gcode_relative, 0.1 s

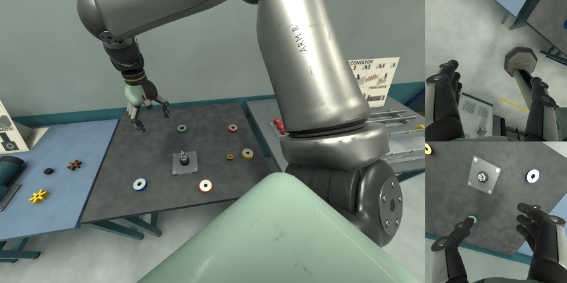R 564 -101 255, -1 0 -100, 0 100 0, 80, tips 0 -51 145, 23 46 146, 0 46 146, -23 46 146. L 344 444 354, 0 0 -100, 0 -100 0, 126, tips 0 76 145, 23 -74 147, 0 -74 147, -23 -74 147. Base. Head -36 50. Camera 116 -44 602, 52 -38 -77, -59 -81 0

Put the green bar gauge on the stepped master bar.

T1 G91 G1 X12.8 Y-14.4 Z-13.7 A0.0 B0.0 C0.0 S77.2
T1 M100 (thumb) 0.0 3.7 -0.6
